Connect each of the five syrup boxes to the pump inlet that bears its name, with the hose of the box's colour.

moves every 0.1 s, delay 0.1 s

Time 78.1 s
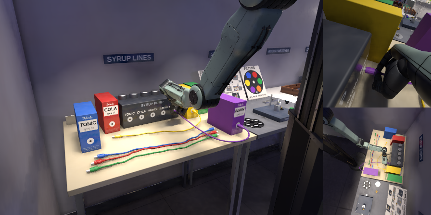C518 R518612555481593532593506536000t520545628i525567630m508554576r486552567e536550444

R498496499
R499496497
R499497496
hold
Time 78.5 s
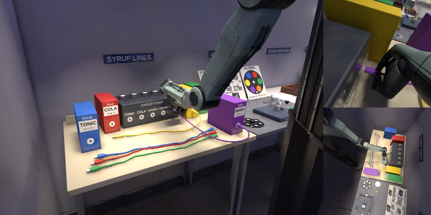C518 R518612554481593532593506537000t521545628i525567630m508554576r486552567e537551442

hold
hold
Rt503512493i503487492m500499503r500498503
Rt501500498i500500497m500498509r500497508
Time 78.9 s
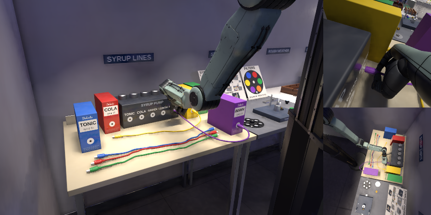C518 R518612554481593532593506537000t522545628i525567631m508554576r486552567e537551442

R499496499t500491502i497509499m500501509r500499508
Rt498489502i492511499m500499509r500498508
Rt499490501i496510500m500500506r500499506
Rt500496499i498504500
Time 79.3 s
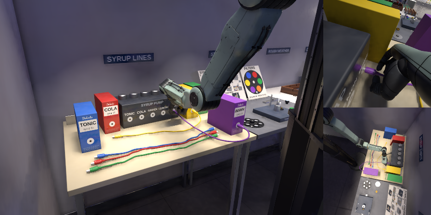C518 R518611554481593533593506537010t522536629i524577630m508553587r486549577e537551442

Rr500500501
Rt500501500i500499500
Ri500499500
R500499500
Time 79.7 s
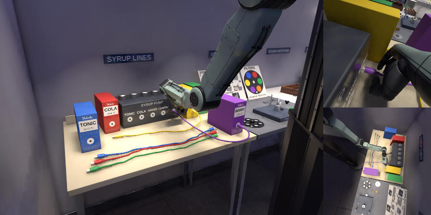C518 R518611554481593533593506537013t522534628i523579630m508553589r486548580e537551442

R500492498
R501484495
R503475492498501495500
R505470490495503489500
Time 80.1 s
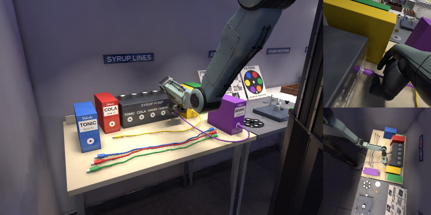C518 R519607552482593532593505537012t522535629i523579630m508553589r486548580e537552440

R504480495494504487500
R503496500494504487500
R500505506496502491500
R497508509
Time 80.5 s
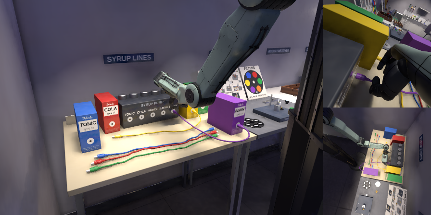C518 R521601550501597525594491532012t522535629i523579630m508553589r486548580e533548444

R497506505
R499501501
R500499500
hold
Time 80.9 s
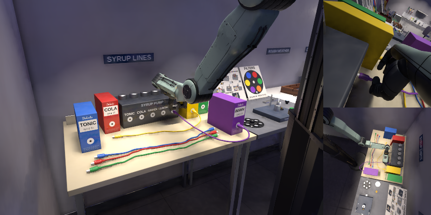C518 R520603552502597524594490532012t522535629i523579630m508553589r486548580e530545448

R500501500
R499506501
R499511502
R499515502
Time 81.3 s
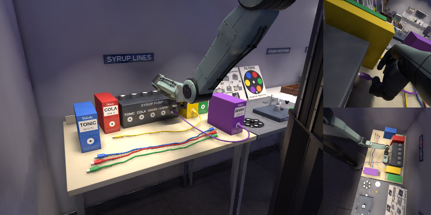C518 R520605553502597524594490532012t522535629i523579630m508553589r486548580e530545448

R499516503
R499515502
R499512501
R499506500
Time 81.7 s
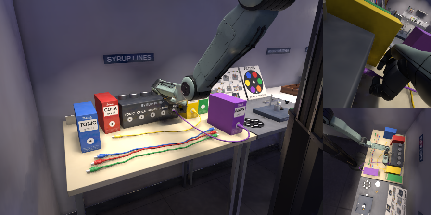C518 R520611554502597524594490532012t522535629i523579630m508553589r486548580e529542451

R500501500
hold
hold
Ri500499500
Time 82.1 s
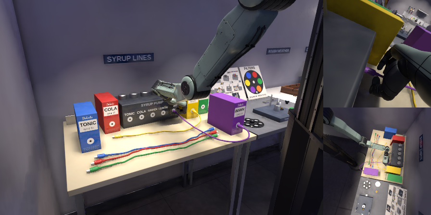C518 R520612554502597525594490532012t522535629i523579630m508553589r486548580e529542451

Rt500504500i500496500
R500500500
Ri500495500
Rt500502500i500495500
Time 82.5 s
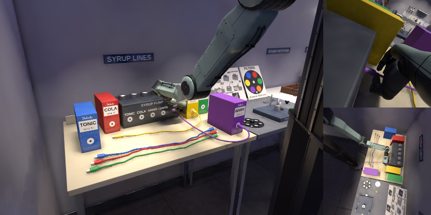C518 R520612554502597525594490532007t522538629i524575630m508553589r486548580e529542451

hold
Rt500502500i501495500
Rt500502500i501495500
Rt500503500i501495500
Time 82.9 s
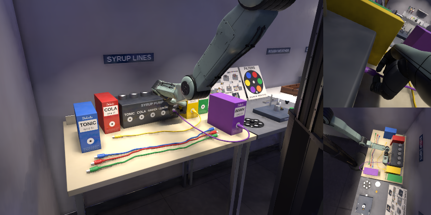C518 R520612554502597525594490532002t522540629i524569630m508553589r486548580e529542451

Rt500504500i500495500
Rt500500499i499500500
Rt501507496i501494496m500500499r500500499
Rt502514492i503487492m500499496r500500496
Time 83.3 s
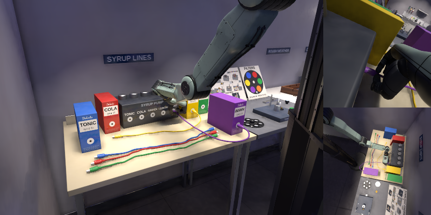C518 R520612554502597525594490532000t522541629i525566631m508553589r486548580e529542451

Rt503521489i504482488
Rm500500496r500500496
Ri504483489m500500496r500500497
Rm500500496r500500497
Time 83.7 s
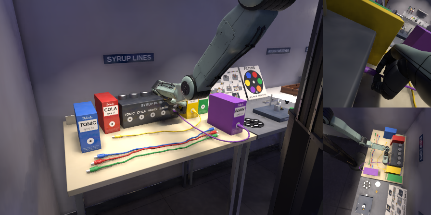C518 R520613554502597524594490532000t521543628i525565629m508552585r487548575e529542451

Rt504520489i504482489m500500496r500501497
R499500501m500500496r500501497
hold
Rt504521488m500500497r500501497
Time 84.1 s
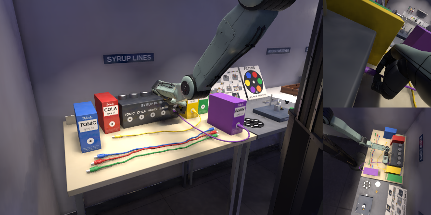C518 R520613554502597524594490532000t521543629i525564630m509552579r486549571e529542451

hold
Ri504481488m500501498r500501498
hold
Rm500501499r500501499
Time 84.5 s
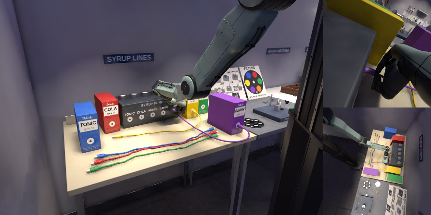C518 R520613554502597524594490532000t521543629i525564630m509553577r486551568e529542451

hold
hold
R500499501507497502500
R500498502513495504500
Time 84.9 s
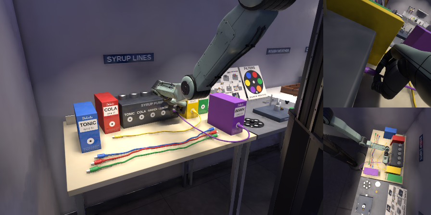C518 R520612554502597526594490532000t521544629i525564630m509554576r486551568e529542451

R499496505510496503500
R497495508
R494496509502499501500
R492497510
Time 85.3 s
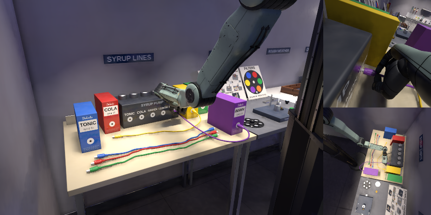C518 R520612555498593536593489535000t519544629i525565631m509554576r486551568e532548445

R492497510
hold
R494497506
R495497503
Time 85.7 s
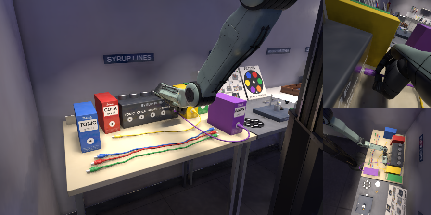C518 R520612555497593536593489535000t518544629i525565631m509554576r486551568e532547445

R496498502
R497498501
R497498501
hold
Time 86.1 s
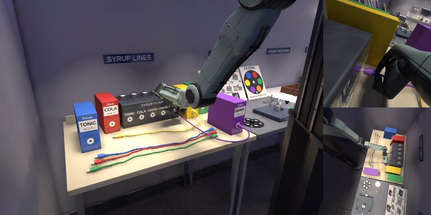C518 R520612555497593537593489535000t519544629i525565631m509554576r486551568e533548444

hold
hold
R497498502500501500500
R496497502
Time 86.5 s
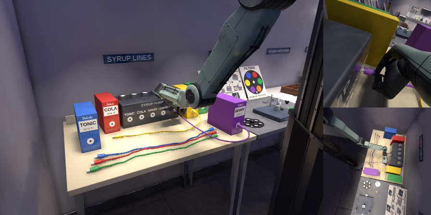C518 R520612555497593537593489535000t519544629i525565631m509554576r486551568e533548444

R495496504501501500500
R494495506
R493495508
R493496509
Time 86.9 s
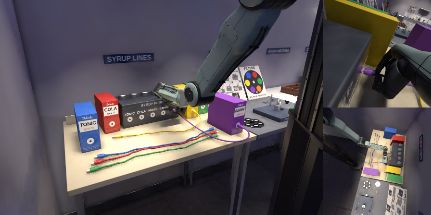C518 R520612556498593537594489533000t519544629i525565632m509554576r486551568e532547445

R494495508
R494493507
R493495506
R493498506
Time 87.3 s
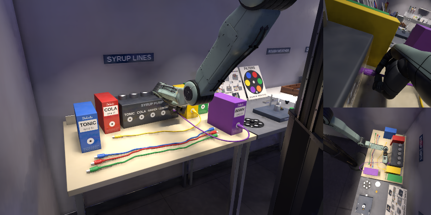C518 R519611556499593536594489533000t519544629i525565632m509554576r486551568e531546446

R494500507t506521488i505479486
R495501507
R497499508
R498498508
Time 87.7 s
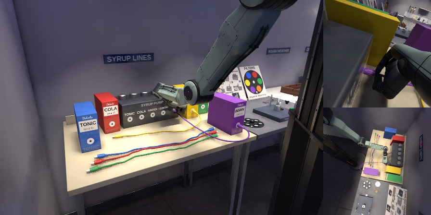C518 R519612556498593537594489533000t519545629i525565632m509554576r486551568e531546447

R498498504
R498498500
R498498499
R499498498
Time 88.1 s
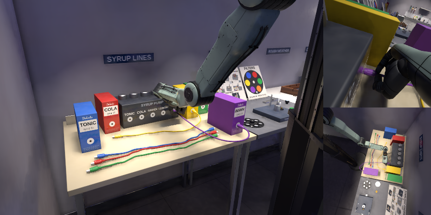C518 R519612556498593537594489533000t519545629i525565632m509554576r486551568e532547445

hold
hold
hold
Rt505518489i504482487m500500501r500500501
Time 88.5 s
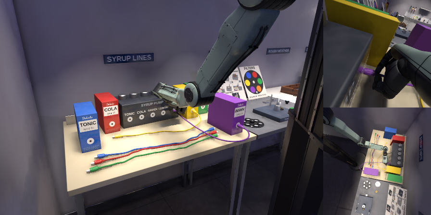C518 R519612556498593537594489533000t519545629i525565632m509554576r486551568e532547445

Rt504507496i501494494m500499506r500498505
R500499498t503494500i499509498m499501509r500500508
Rt503489500i498514499m499499511r500498510
Rt502488500i498515500
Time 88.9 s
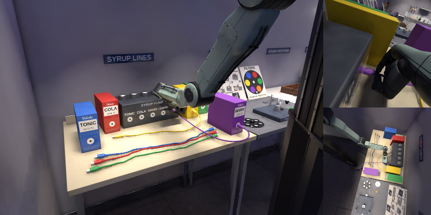C518 R519611555498593537594489533000t521542629i524569629m508553583r486550574e532547445

Ri499508501m500499504r500498504
Rt500498500i500502500m500500502
Ri500499500
hold
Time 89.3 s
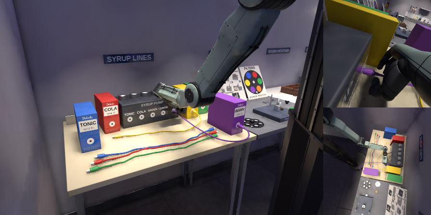C518 R519611555498593537594489533015t522533629i523581630m508552589r487548580e532548444

hold
R501495498
R502486496
R497479490499497500500
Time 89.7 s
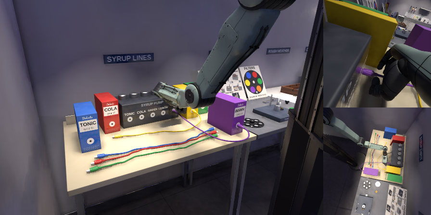C518 R520610555498593537594489534014t522533629i523580630m508552590r487548580e532548444

R488475483499492500500
R479477477499487500500
R465487472498483500500
R455497470498479500500
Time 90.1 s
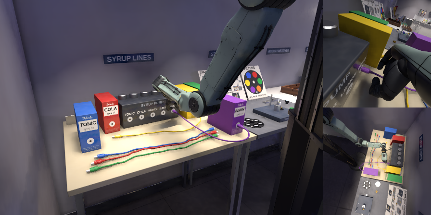C518 R510599545491594534586490550014t522533629i523580630m508552590r487548580e535555432

R451502469498475500500
R452503469497474500500
R453504470497473500500
R453504470497472501500
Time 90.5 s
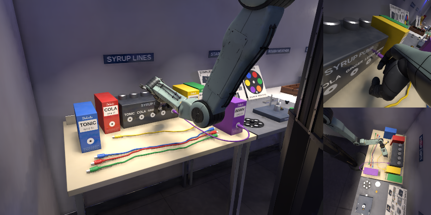C518 R491600532481595526564491576014t522533629i523580630m508552590r487548580e536559424

R454504470497472501500
R455504470497473501500
R454504469497473501500
R453505467497473501500
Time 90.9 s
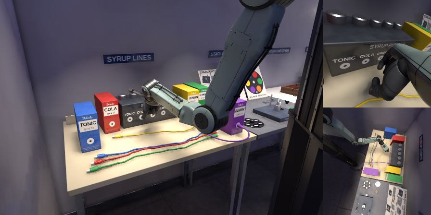C518 R470602518473596512528495596014t522533629i523580630m508552590r487548580e537561417

R451507467497474501500
R454512470498477501500
R461519476498481501500
R470524481498485501500
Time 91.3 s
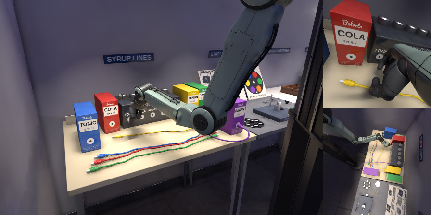C518 R450606504471596499491498600014t522533629i523580630m508552590r487548580e535561415

R481521487499491501500
R489515492499496501500
R495508497
hold
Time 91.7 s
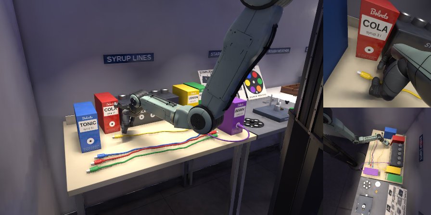C518 R442615499471596494479500598014t522533629i523580630m508552590r487548580e533561415

hold
R498508499
R495517498500499500500t500504500i500496500
R495520498i500495500
